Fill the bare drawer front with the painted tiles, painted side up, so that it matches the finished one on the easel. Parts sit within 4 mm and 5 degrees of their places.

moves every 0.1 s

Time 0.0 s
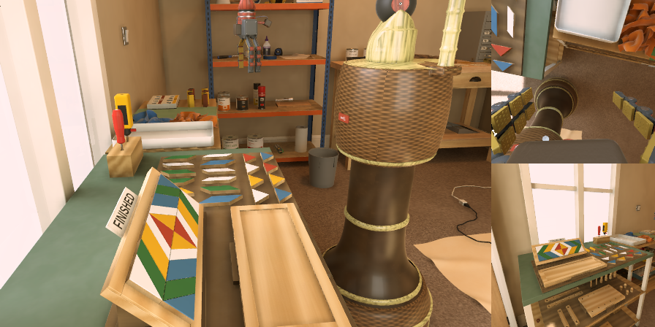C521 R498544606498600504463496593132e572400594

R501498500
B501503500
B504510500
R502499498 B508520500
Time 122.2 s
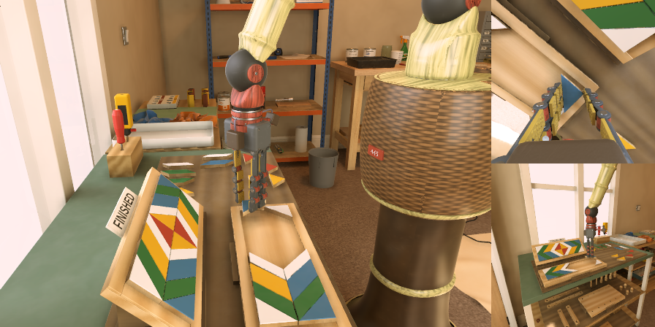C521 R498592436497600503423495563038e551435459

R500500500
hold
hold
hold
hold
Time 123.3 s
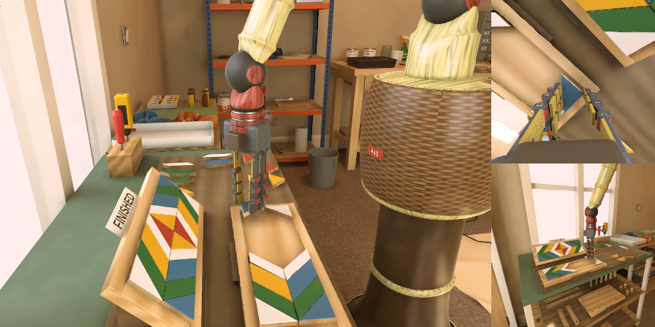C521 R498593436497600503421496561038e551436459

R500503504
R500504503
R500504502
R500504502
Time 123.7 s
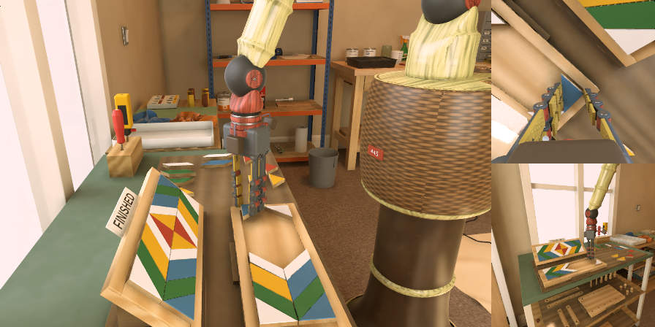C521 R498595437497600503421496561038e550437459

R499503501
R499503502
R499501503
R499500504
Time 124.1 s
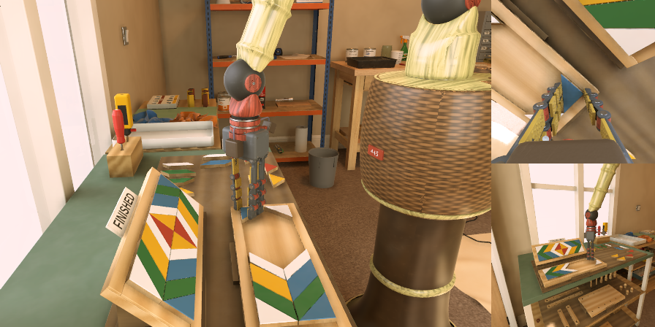C521 R497597437497600503421496561038e549439459

R499498504
hold
hold
hold
R500498502500500501515
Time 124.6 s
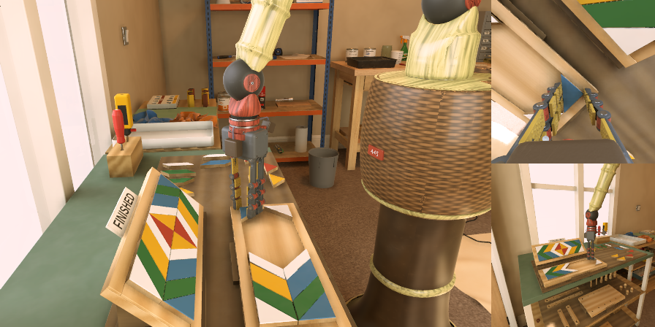C521 R497597437497600502421496561038e548439459

R500498502500500501506
hold
hold
hold
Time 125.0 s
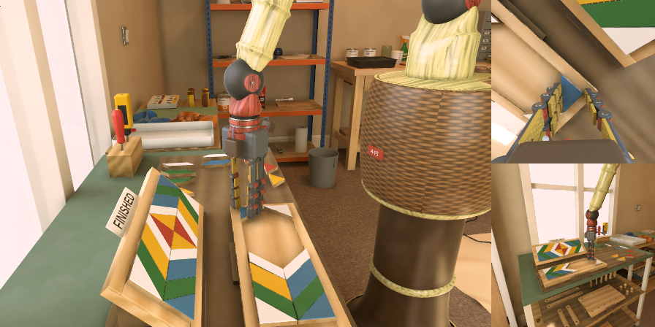C521 R496597438496600502421496561043e549439460

hold
R501496502
R501491503
R497486510500502500492
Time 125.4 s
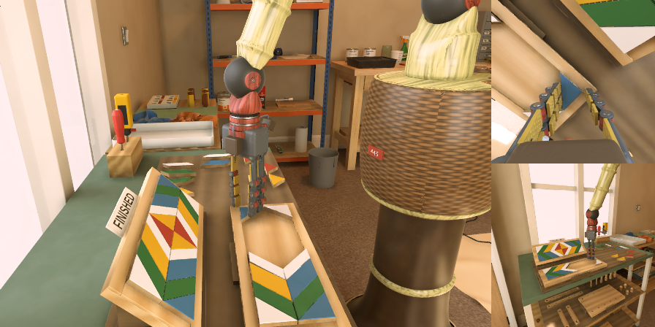C521 R496595438496600503421495561043e549438460

R490482521500505500500
R482485533500509500500
R474492541500513499500
R468497544500516499500
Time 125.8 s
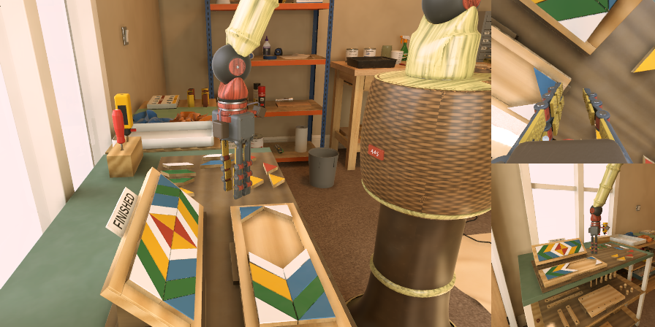C521 R488590452497600503431496572036e547435468

R465498543500517500500
R464497541500517501500
R464497539501516501500
R463499537501516500500
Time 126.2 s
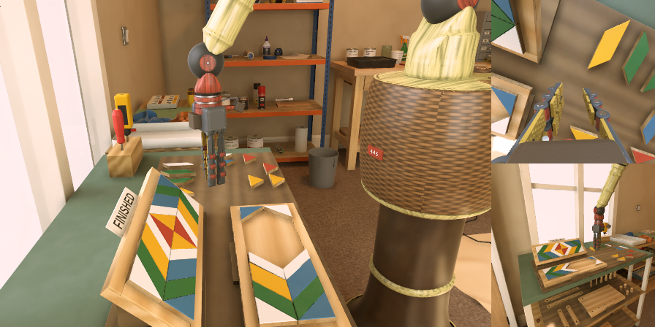C521 R474590469498600503449496586036e540438478

R460500533501516500500
R457501531500517501500
R455502532501516501500
R459504530501516501500
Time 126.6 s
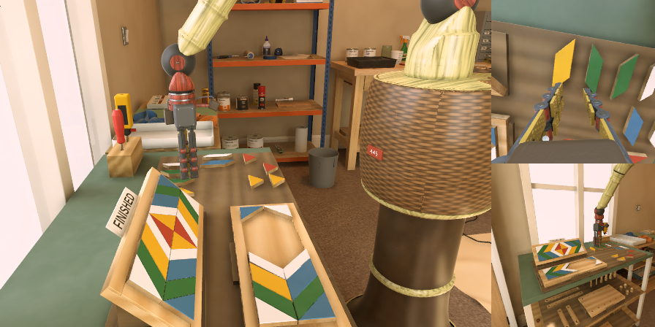C521 R457592482499600504470496595036e532447486

R465506524500516501500
R476507516500515501500
R487507509500510501500
R497505504501505501500
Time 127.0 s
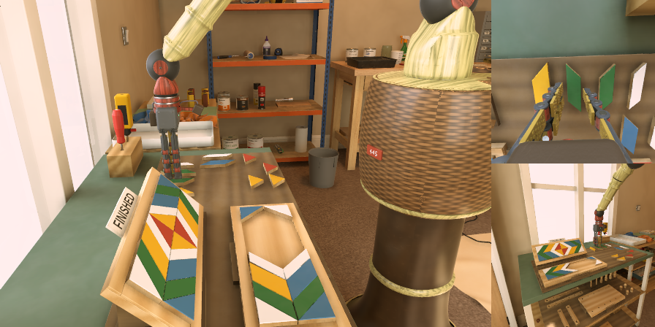C521 R448595488500600504487496599036e527455490

R500501500
R501499499
hold
hold
hold
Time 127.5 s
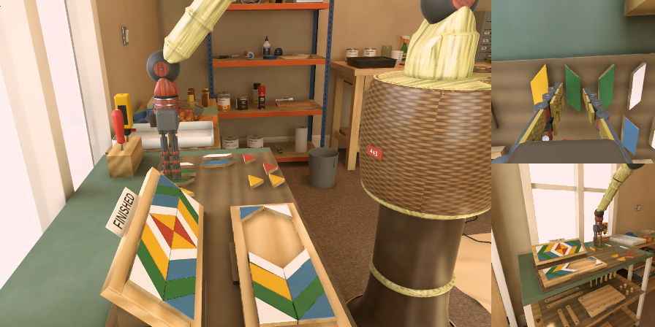C521 R448596489500600505488495599036e527456490

hold
R502497498
hold
hold
hold
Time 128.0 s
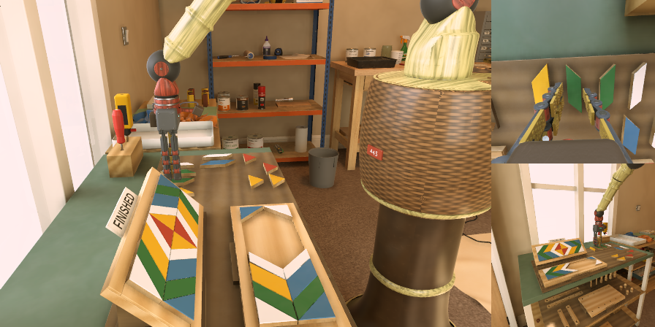C521 R448595488499600505488495599036e527456490

R502503501500501500500
R502507502
R502509502
R501506501
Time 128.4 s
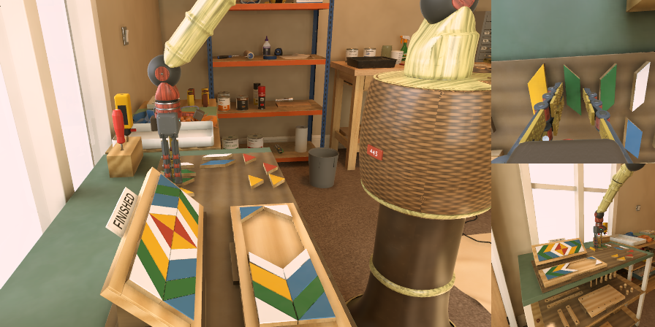C521 R449599489500600505489495599036e526458490

R501503500
R502501500
hold
hold
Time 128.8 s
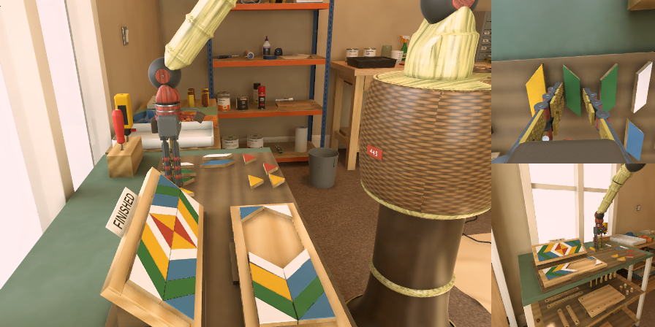C521 R449600489500600505489495599036e526459490

R501498499500500500484
hold
hold
hold
hold
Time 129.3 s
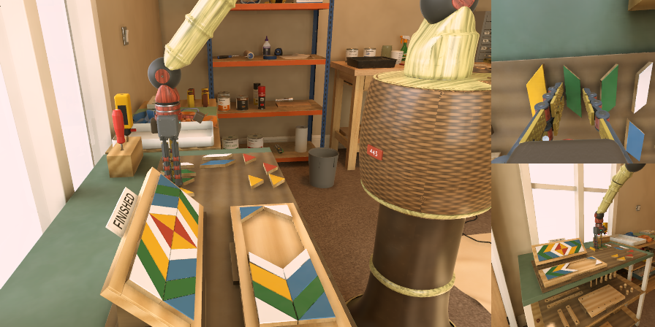C521 R449600489500600505489495599033e526459490

hold
hold
hold
R501498500500500501492
